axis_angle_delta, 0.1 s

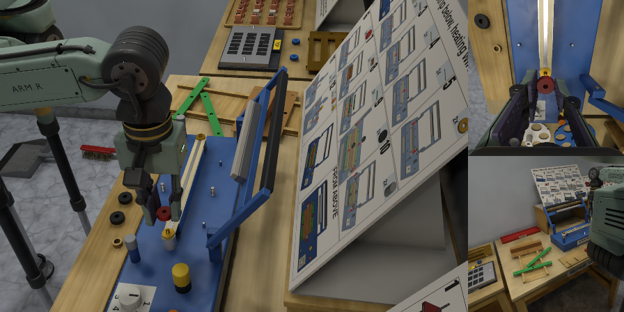R 599 -352 148, 0 0 -100, 100 -1 0, 23. Base. Camera 793 -822 660, -13 76 -64, 99 14 -4

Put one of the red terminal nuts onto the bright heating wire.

position: 0.0 -0.1 -0.4; gripper: 2.0
base: 0.0 0.0 0.0
